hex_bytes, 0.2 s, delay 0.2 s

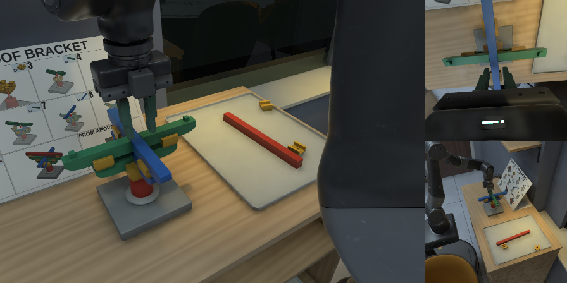R -119 289 452, 0 100 1, 84 0 55, 29. Base. Camera 488, 1 57 82, 100 -2 0

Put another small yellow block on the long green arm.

8DD9B37EF8038009C494C800800800
